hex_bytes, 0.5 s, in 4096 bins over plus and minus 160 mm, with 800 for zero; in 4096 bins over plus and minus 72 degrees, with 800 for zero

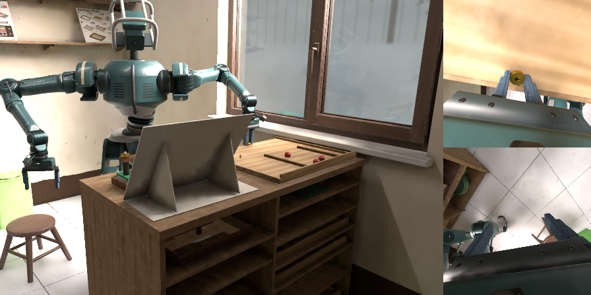R -748 561 1493, 0 100 0, -99 0 -14, 110. L 140 437 1833, 0 100 0, -75 0 -66, 29. Base. Camera 1244, 0 25 97, 100 -2 0

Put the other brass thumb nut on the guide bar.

8008008008008008000008E0A2553E7FA806750C99800800800
